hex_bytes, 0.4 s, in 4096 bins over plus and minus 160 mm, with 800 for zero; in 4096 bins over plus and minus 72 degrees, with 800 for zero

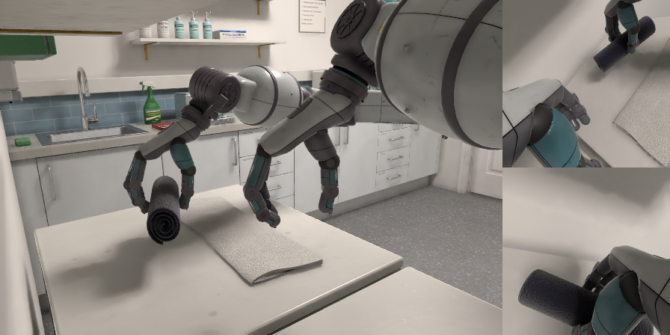R -182 248 695, 2 98 -20, -98 -2 -19, 53, tips 22 20 153, 30 93 155, 6 94 154. L 63 198 517, 10 100 1, 99 -10 9, 60, tips 21 -18 153, 30 -98 155, 5 -98 155. Camera 1200, -1 26 97, 100 3 0

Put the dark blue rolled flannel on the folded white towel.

6B53C27A88507FD698B2C8008008008008008008008008006137977388257F98B27DA800800800800800800800800800
